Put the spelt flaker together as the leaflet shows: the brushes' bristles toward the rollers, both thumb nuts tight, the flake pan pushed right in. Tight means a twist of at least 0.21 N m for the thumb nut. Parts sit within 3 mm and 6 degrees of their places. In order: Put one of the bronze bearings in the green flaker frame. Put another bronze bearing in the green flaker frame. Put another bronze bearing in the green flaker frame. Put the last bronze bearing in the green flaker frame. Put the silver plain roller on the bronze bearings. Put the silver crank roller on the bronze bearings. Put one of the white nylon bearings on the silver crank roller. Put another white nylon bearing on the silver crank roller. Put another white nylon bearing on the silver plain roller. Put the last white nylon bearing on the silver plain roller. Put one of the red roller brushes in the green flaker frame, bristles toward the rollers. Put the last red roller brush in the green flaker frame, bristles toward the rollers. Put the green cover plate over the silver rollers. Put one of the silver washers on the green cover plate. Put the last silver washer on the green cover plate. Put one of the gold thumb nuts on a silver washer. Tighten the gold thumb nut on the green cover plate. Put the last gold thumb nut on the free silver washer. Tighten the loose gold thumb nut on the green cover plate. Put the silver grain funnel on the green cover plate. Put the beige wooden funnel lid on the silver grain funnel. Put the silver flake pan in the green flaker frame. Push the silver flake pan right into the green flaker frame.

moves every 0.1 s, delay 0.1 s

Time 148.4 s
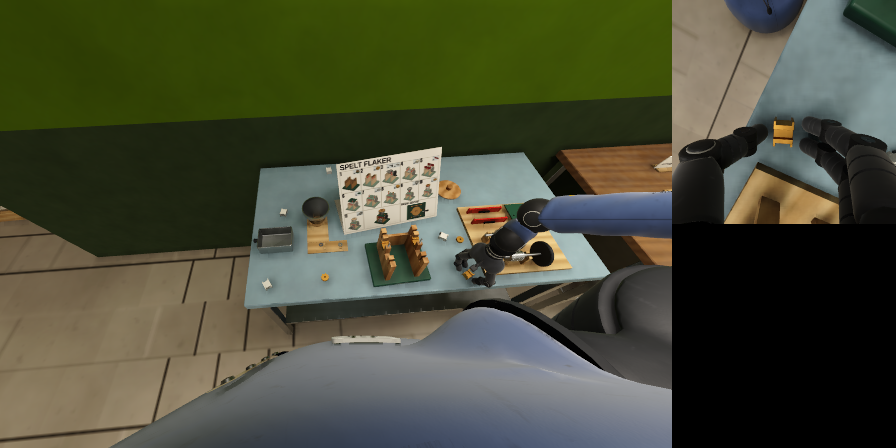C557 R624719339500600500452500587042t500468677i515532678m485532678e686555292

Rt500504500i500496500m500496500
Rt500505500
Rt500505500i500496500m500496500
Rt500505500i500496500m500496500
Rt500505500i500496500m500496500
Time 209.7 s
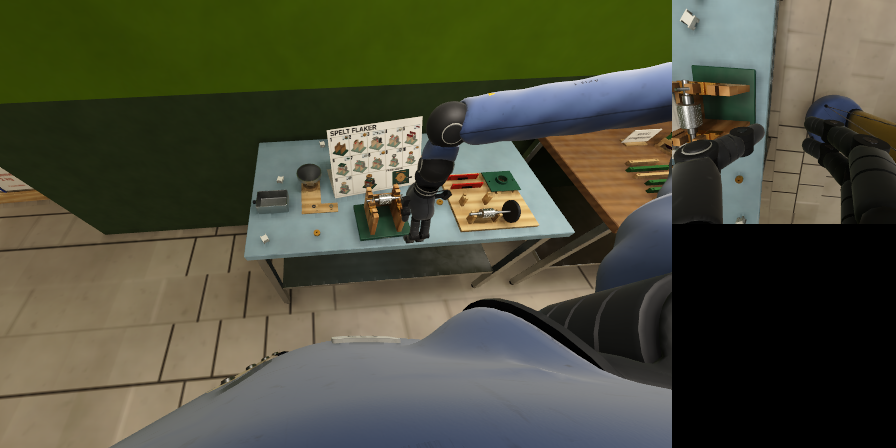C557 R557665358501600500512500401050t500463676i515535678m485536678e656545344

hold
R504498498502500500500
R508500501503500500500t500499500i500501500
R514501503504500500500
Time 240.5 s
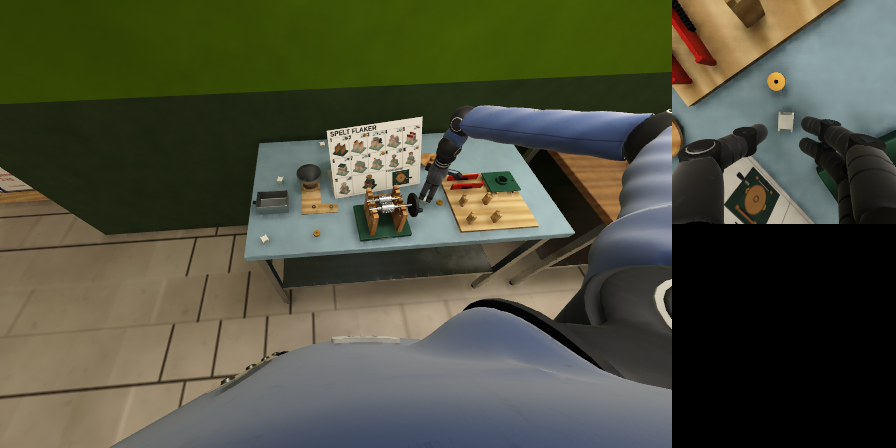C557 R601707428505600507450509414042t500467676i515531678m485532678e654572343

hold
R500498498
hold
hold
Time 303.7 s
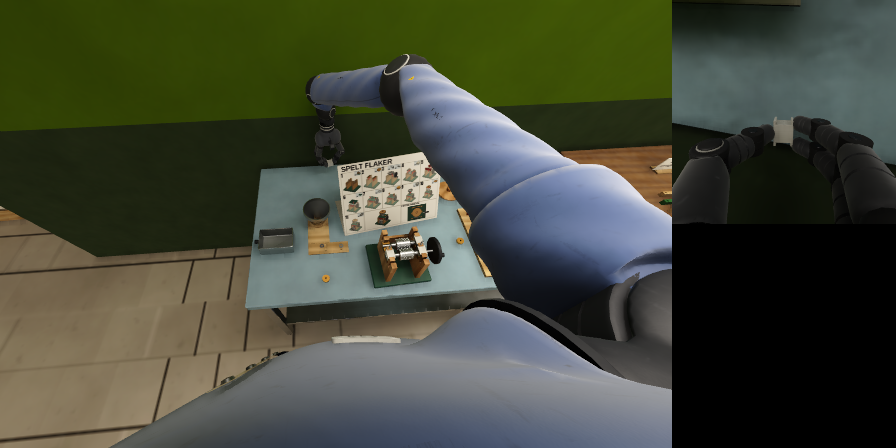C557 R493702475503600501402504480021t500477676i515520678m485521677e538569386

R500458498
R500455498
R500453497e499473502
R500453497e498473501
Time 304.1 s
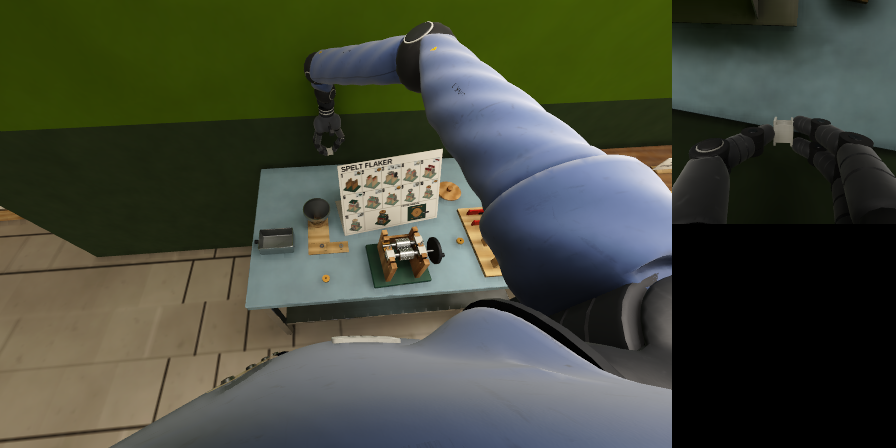C557 R493684475503600501402503481021t500477676i515520678m485521677e545557388

R500455495e500475501
R501458493e505478501
R502457489
R503457484
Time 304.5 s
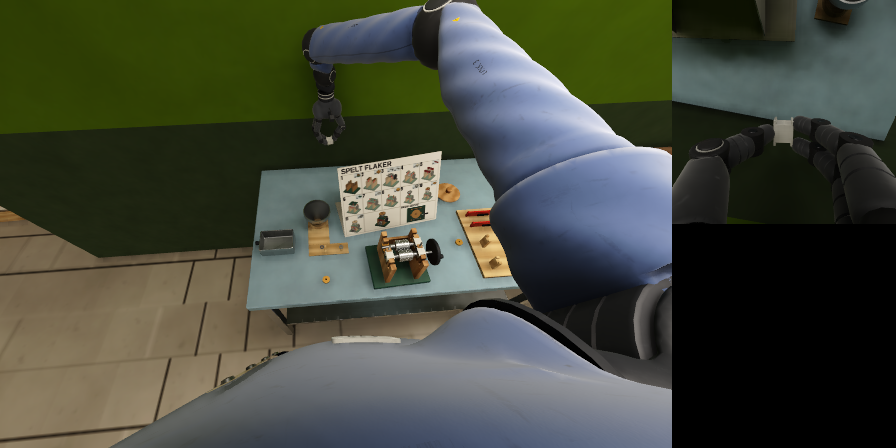C557 R493668473503600501402504481021t500477676i515520678m485521677e551545388

R504457481
R503457481
R503458481e510475496
R503460481e509474495
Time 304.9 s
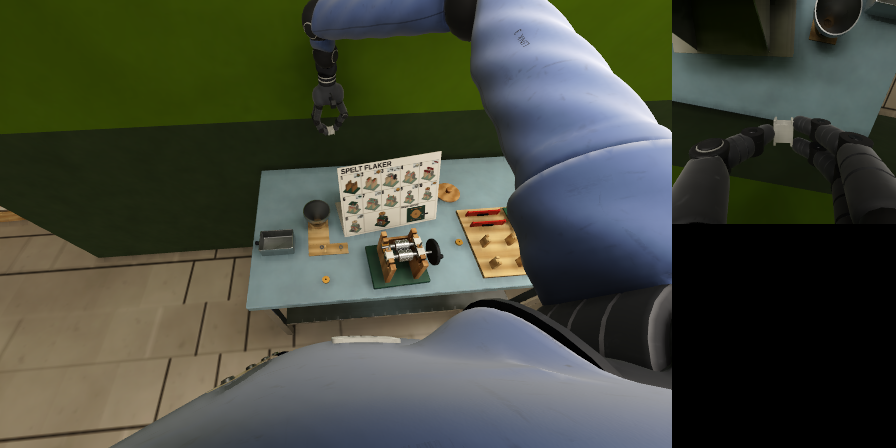C557 R495650466503600502402503481021t500477676i515520678m485521677e562532388

R506465476e512471494
R510472471e518472494
R514485464499501500500e526484494
R518495460499502500500e532494494
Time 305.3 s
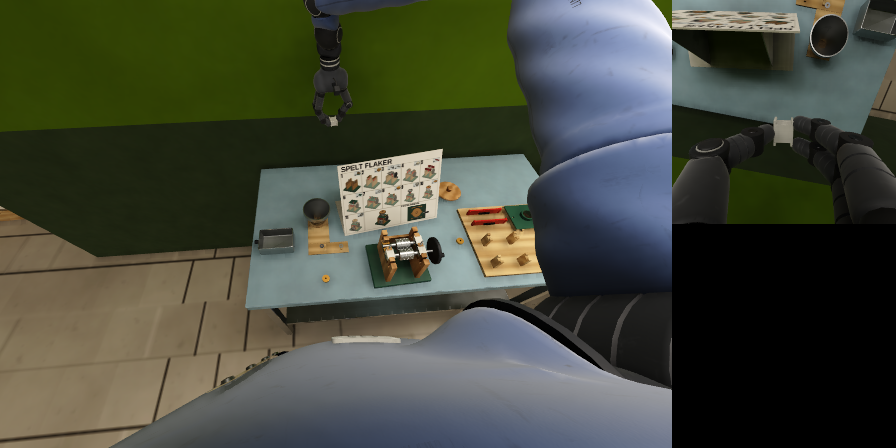C557 R498635455504600502402504481021t500477676i515520678m485521677e571516384

R519499458499502500500
R518499458498502500500
R518499458498502500500
R517498459499502500500e530499492
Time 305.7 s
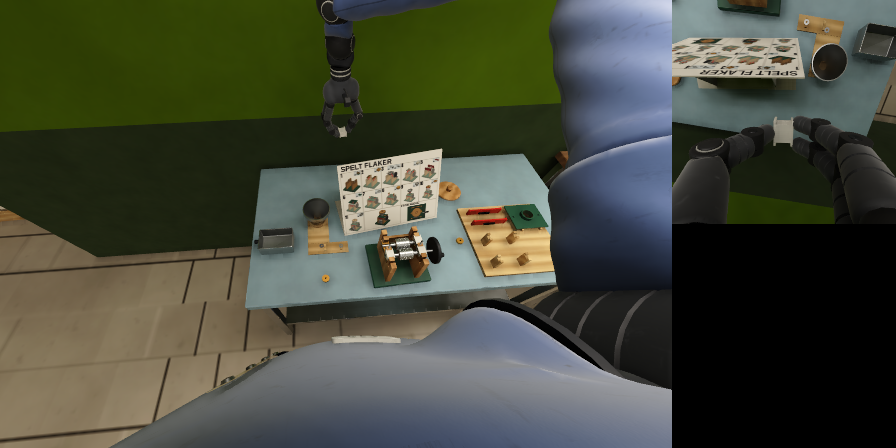C557 R506634438503600501401504484021t500477676i515520678m485521677e587513381

R518499458499502499500e529498491
R518499457499502499500e529500490
R518499457499502500500e529502490
R517498458499502500500e525492488
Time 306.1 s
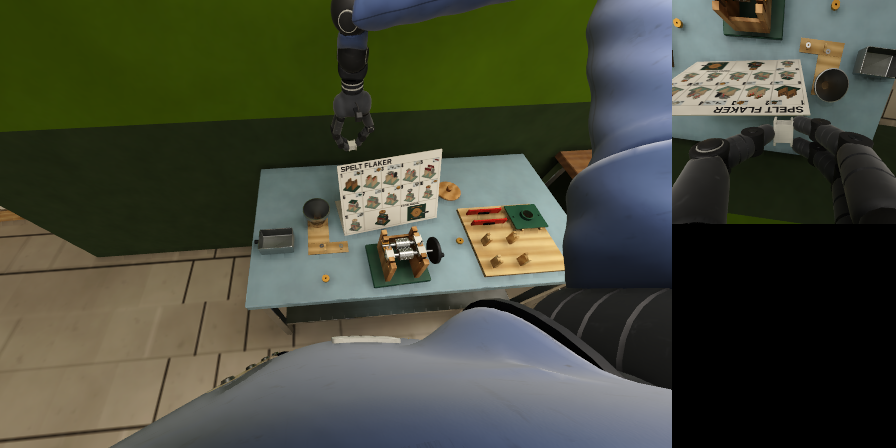C557 R514634420504600501401504487021t500477676i515520678m485521677e601512376

R517499459499502500500e520485487
R516500458499502500500e521491488
R518499459499502500500e525499488
R518501459499502500500e526504489
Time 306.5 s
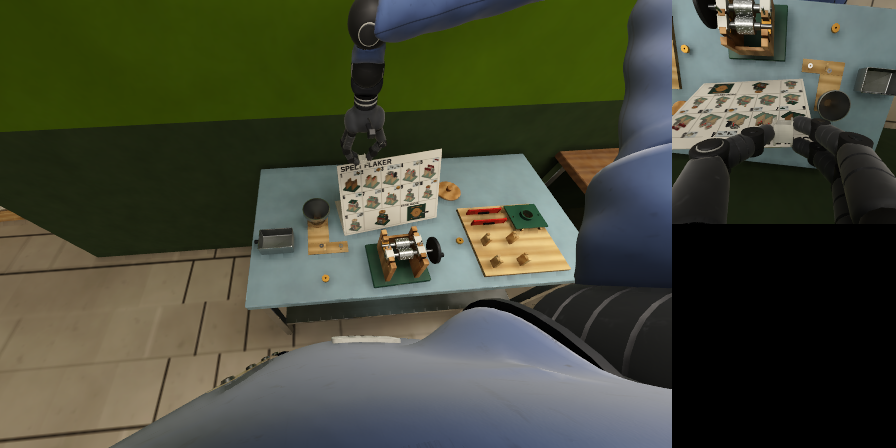C557 R521635403504600501401504490021t500477676i515520678m485521677e611507371

R518507461e524508490
R517513462e522511491
R517518463e520514492
R516518464
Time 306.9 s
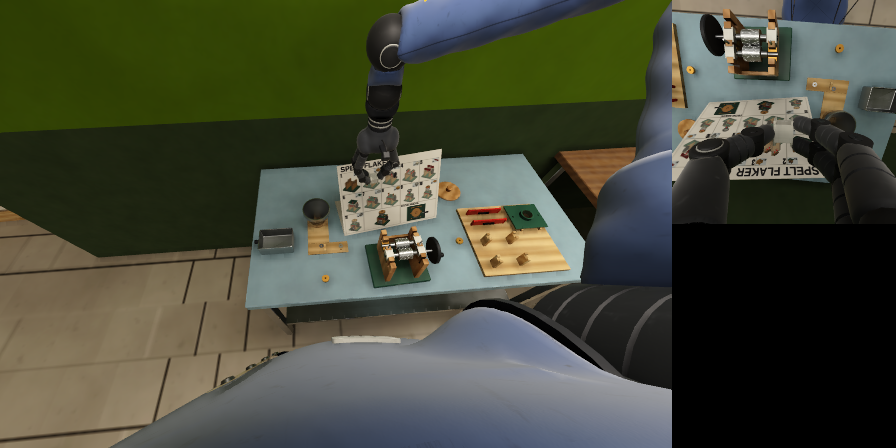C557 R529639387504600501400504491021t500477676i515520678m485521677e621509366

R516519463
R517520464e522525492
R516519466499501499500
R515519466
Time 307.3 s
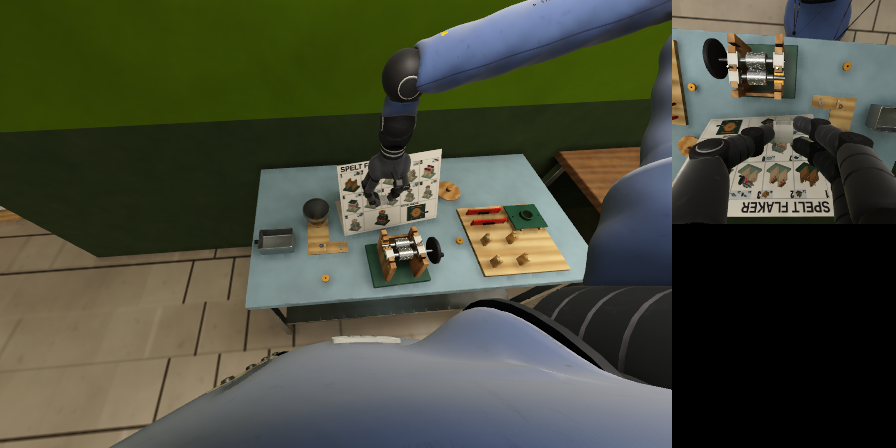C557 R537648372504600500400504491021t500477676i515520678m485521677e629516363

R514518469
R513518472
R509519477m500497499
R506520483e509515497
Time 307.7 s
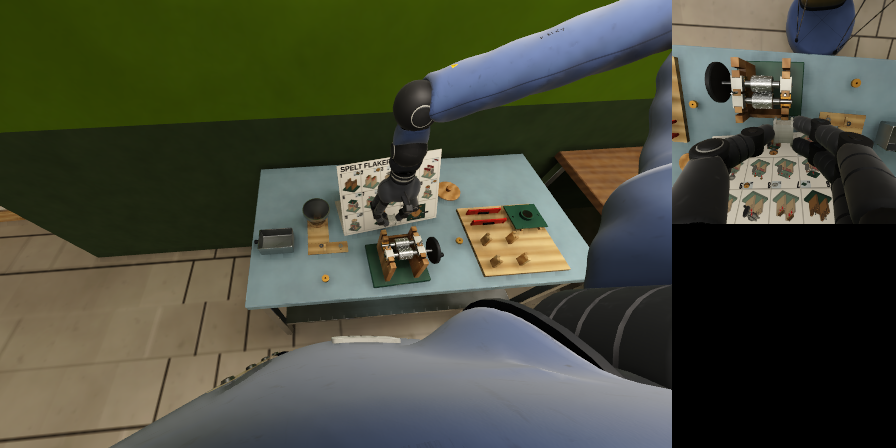C557 R543657359504600500400504492021t500477676i515520678m485521677e635524361

R503522489e505515499
R501524494e503517501
R500523497e502517501
R500520499e503515500
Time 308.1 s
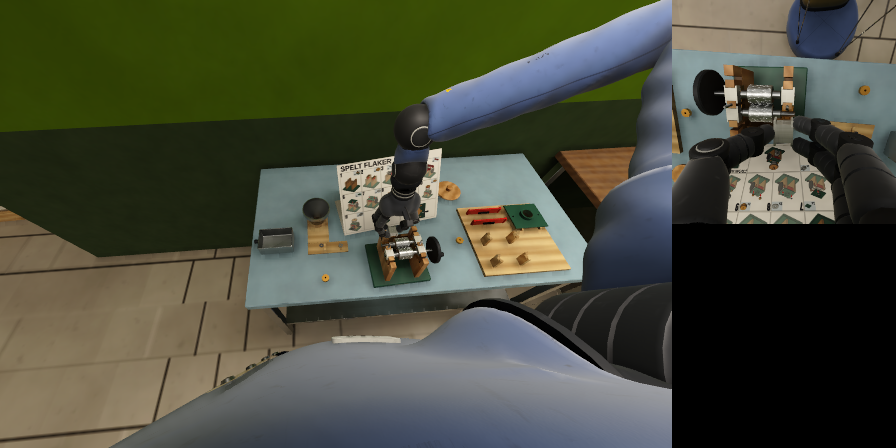C557 R544667356504600499400504492021t500477676i515520678m485521677e635531362

R500519498e503515500
R499516498
R499514498
R499513499e509518495
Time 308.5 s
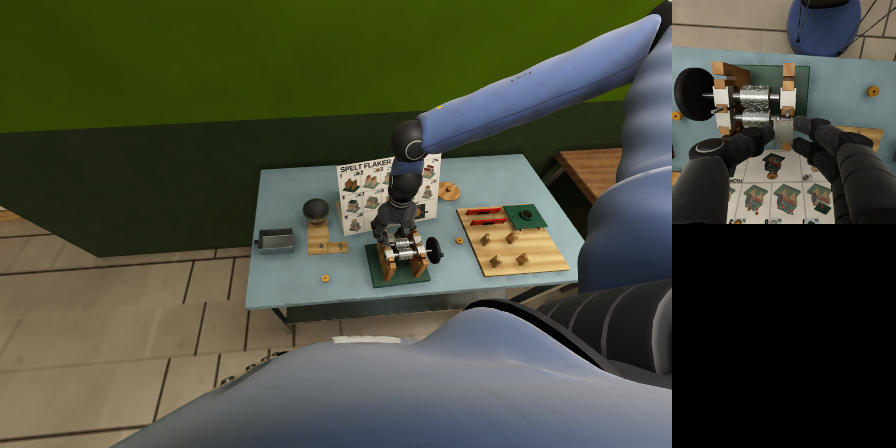C557 R544676355505600499400505492021t500477676i515520678m485521677e634537364

R499510500e510520494
R500508498
R499504499
R499505497
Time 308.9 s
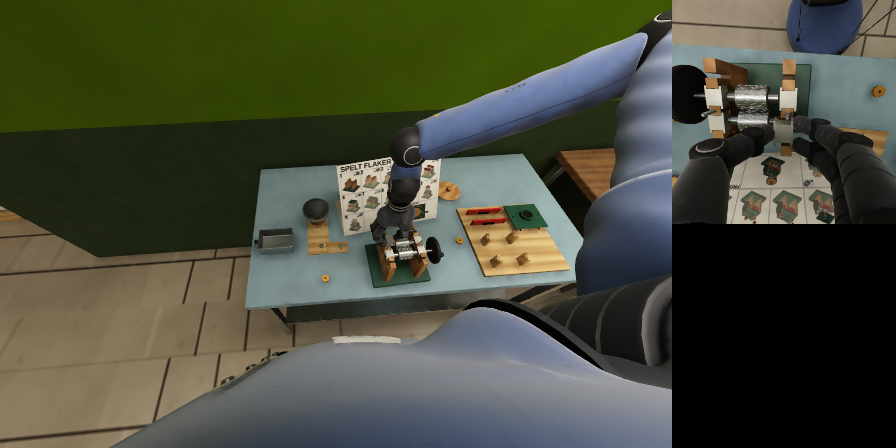C557 R545680356505600499400504492021t500477676i515520678m485521677e635543363

R498501499501500501500e508506495
Re508505495
hold
hold
